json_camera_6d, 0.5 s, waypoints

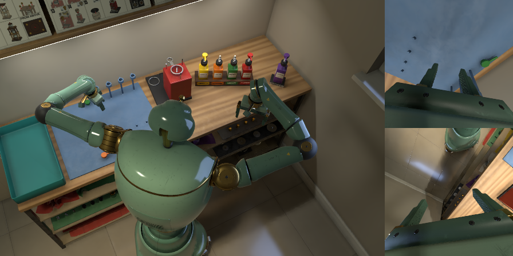R 260 -43 1560, -4 55 83, -94 -29 15, 110. L -503 -122 1877, 7 45 89, -76 -56 34, 52. Base. Camera 2451, 4 -55 -83
{"right": {"position": [0.260, -0.043, 1.560], "rotation": [-0.328, 0.781, -0.531, -0.944, -0.294, 0.151], "gripper": 0.110}, "left": {"position": [-0.503, -0.122, 1.877], "rotation": [-0.651, 0.697, -0.299, -0.756, -0.560, 0.340], "gripper": 0.052}, "base": [0.000, 0.000, 0.000]}

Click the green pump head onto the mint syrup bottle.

{"right": {"position": [0.260, -0.044, 1.560], "rotation": [-0.328, 0.781, -0.532, -0.944, -0.293, 0.152], "gripper": 0.110}, "left": {"position": [-0.607, -0.174, 1.984], "rotation": [-0.746, 0.634, -0.201, -0.655, -0.645, 0.395], "gripper": 0.052}, "base": [0.000, 0.000, 0.000]}
